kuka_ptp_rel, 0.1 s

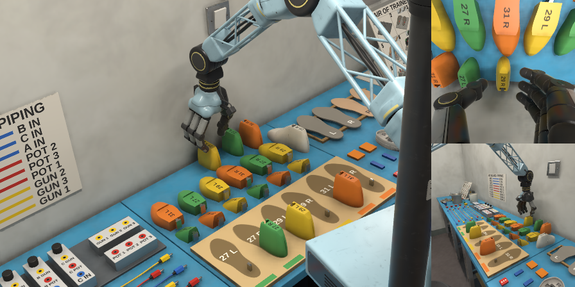R joints 5 57 19 74 -21 44 -85, 909 95 113, 13 3 -99, -25 97 0, 63, tips 0 -44 176, 30 42 178, 0 43 178, -30 42 178. Torso joints 530. Camera -557 700 1067, 78 -33 -53, -44 -89 -9

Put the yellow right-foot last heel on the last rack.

PTP_REL {A1 -0.04, A2 0.23, A3 -0.04, A4 -0.12, A5 -0.04, A6 -0.11, A7 0.02}
GRIP(64.3)
